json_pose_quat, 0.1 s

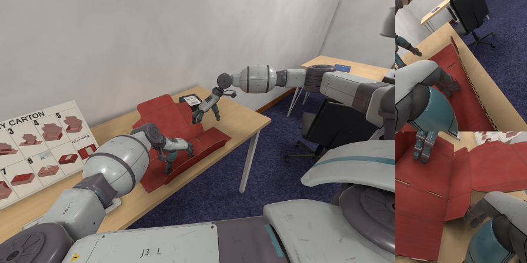R 804 -137 851, 0 -4 -100, 26 97 -4, 119, tips 21 -14 152, 30 130 153, 6 131 155. L 651 164 839, 3 -3 -100, -5 100 -3, 119, tips 22 14 152, 30 -130 154, 6 -131 154. Base. Camera 144 453 1480, 62 -48 -62, -62 -78 -1
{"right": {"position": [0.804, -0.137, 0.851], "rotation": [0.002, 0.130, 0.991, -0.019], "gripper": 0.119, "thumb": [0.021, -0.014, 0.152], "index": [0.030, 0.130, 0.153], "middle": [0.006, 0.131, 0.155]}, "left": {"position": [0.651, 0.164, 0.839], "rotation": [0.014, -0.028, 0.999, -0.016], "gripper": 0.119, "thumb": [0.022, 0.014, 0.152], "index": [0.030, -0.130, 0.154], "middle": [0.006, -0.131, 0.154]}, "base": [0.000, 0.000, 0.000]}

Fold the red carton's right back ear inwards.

{"right": {"position": [0.777, -0.134, 0.846], "rotation": [0.001, 0.074, 0.997, -0.005], "index": [0.030, 0.130, 0.154]}, "left": {"position": [0.651, 0.166, 0.813], "rotation": [0.004, -0.038, 0.999, -0.012], "gripper": 0.109, "thumb": [0.027, 0.000, 0.156], "middle": [0.002, -0.127, 0.156]}}
